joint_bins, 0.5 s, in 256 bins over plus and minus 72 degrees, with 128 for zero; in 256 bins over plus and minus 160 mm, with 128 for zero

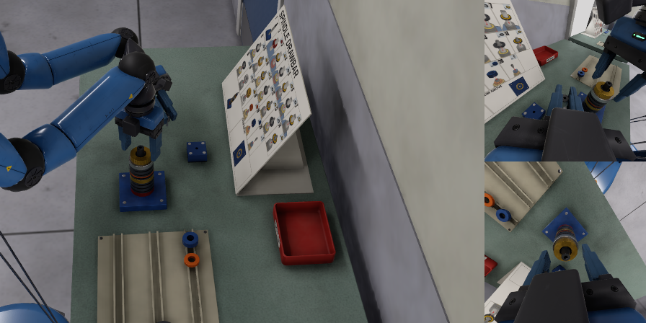R joints -45 29 72 0 -102 167, 451 160 1014, 0 0 -100, -85 52 0, 64. L joints 34 10 76 70 -95 -97, 518 259 1019, 43 -83 -34, -89 -46 0, 14. Torso joints 845. Base. Camera 451 -1014 2175, 14 69 -71, 99 -13 6

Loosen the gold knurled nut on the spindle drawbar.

128 128 124 128 132 128 173 128 128 128 128 128 128 1 128 128 128 128
